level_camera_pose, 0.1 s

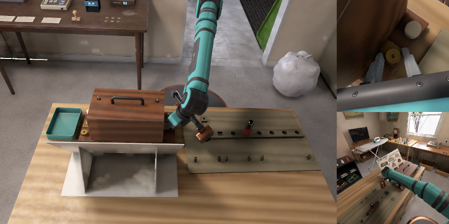R 62 908 802, -33 89 30, 68 0 73, 37. Camera 954, 4 72 69, 100 -5 0
R516727450467589530568500573037

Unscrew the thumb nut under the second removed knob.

R516727451461589522549500587023
